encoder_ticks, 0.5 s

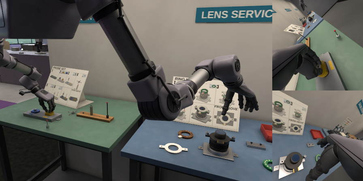R joints 18 18 88 4 -68 25, 584 -428 1120, 7 3 -100, 91 -41 5, 96, tips 15 -12 123, 26 105 124, 5 106 125, -16 106 122, -40 102 103. L joints -17 53 65 111 -58 -112, 264 562 935, 14 2 -99, -48 87 -5, 11, tips 14 -32 124, 21 -57 125, 5 -59 126, -12 -43 56, -28 -40 51. Torso joints 716. Base. Camera -219 -578 1399, 73 62 -28, 65 -76 2
2254,2254,3048,2096,1270,2337,96,15,-12,123,26,105,124,5,106,125,-16,106,122,-40,102,103,1858,2655,2784,3306,1385,769,11,14,-32,124,21,-57,125,5,-59,126,-12,-43,56,-28,-40,51,716,0,0,2048

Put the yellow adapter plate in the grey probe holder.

2254,2253,3048,2095,1270,2337,96,15,-12,123,26,105,124,5,106,125,-16,106,122,-40,102,103,1857,2653,2780,3305,1385,764,0,16,-46,120,20,-50,123,5,-51,122,-12,-42,56,-27,-40,51,716,0,0,2048
